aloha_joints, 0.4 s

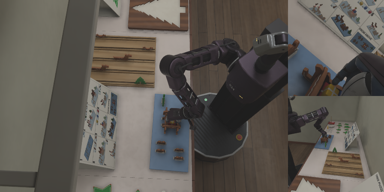R joints 112 14 -139 128 63 -77 161, 414 -100 88, 1 1 -100, 73 -68 0, 18, tips 13 17 105, 13 59 106, 6 37 61, -8 34 54, -18 33 49. Torso joints 655. Base. Camera 783 136 1485, -22 -29 -93, -80 60 0
[1.957, 0.243, -2.432, 2.233, 1.099, -1.339, 2.812, 0.22, 0.013, 0.017, 0.105, 0.013, 0.059, 0.106, 0.006, 0.037, 0.061, -0.008, 0.034, 0.054, -0.018, 0.033, 0.049, 0.655, 0.000, 0.000, 0.000]

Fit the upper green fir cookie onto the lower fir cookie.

[2.002, 0.260, -2.414, 2.260, 1.131, -1.348, 2.788, 0.22, 0.013, 0.019, 0.105, 0.013, 0.060, 0.106, 0.006, 0.037, 0.062, -0.008, 0.034, 0.055, -0.017, 0.033, 0.049, 0.655, 0.000, 0.000, 0.000]
